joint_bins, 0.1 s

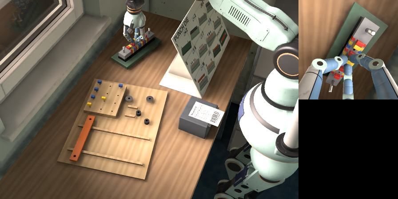R joints 17 64 56 1 57 0, 634 -191 86, -1 0 -100, 96 -29 -1, 6, tips 0 -10 146, 10 5 147, -10 5 146. Torso joints 322. Base. Camera 85 963 1149, 25 -61 -75, -92 -40 1

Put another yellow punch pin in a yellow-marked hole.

128 128 128 128 128 128 0 128 127 129 128 128 128 128 129 128 128 128 128 128
